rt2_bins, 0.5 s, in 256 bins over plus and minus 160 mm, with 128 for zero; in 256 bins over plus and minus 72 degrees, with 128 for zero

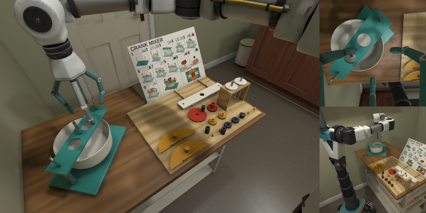R 617 -99 230, 1 0 -100, -90 -43 0, 94, tips 0 -54 200, 46 26 199, -46 27 200. Base. Camera 216 132 616, 35 -62 -70, -89 -45 -5

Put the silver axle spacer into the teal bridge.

0 84 46 113 128 128 175 128 128 129 128 129 129 129 128 128 129 128 128 128
